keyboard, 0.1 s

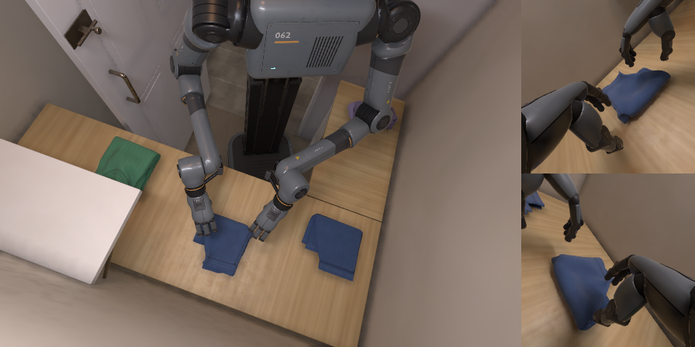R -99 988 172, 4 99 -14, 23 -14 -96, 62, tips 16 8 124, 27 86 125, 6 86 125, -16 86 121. L 81 986 165, -8 100 -3, 57 7 82, 65, tips 17 -6 124, 27 -87 125, 6 -87 125, -16 -88 121. Base. Camera 1887, 8 94 33, 100 -8 0

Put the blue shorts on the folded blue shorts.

R> d1 f1 w6 e2 l1 z3 L> a6 f1 s4 thumb 0 1 0
